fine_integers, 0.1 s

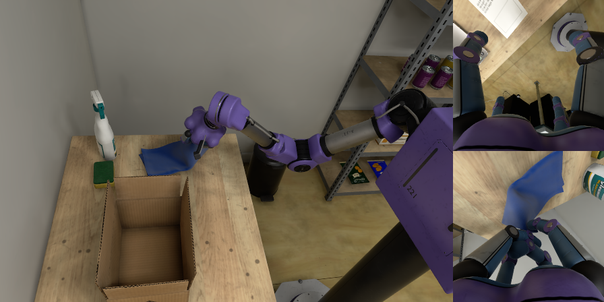R 623 -474 141, 22 -45 -87, 32 -80 50, 0, tips 0 22 145, 10 0 178, 0 -24 104, -11 0 179. L 444 406 299, 0 0 -100, 0 -100 0, 195, tips 0 110 179, 110 0 179, 0 -110 179, -110 0 179. Camera 781 300 940, -24 -64 -73, -97 21 13
62344,-47402,14138,25780,5097,1792,0,0,2202,14509,1043,-47,17843,-1,-2368,10378,-1081,23,17867,44398,40570,29867,31410,2,1,19540,0,10978,17881,10986,0,17877,2,-10986,17877,-10986,-5,17877

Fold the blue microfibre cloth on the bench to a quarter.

60225,-47414,13216,25277,2980,1737,27,0,2798,13600,495,-7,17537,-1,-2469,10966,-517,-14,17553,44409,40561,29862,31420,0,6,19540,0,10979,17881,10987,0,17877,2,-10986,17877,-10987,-4,17877
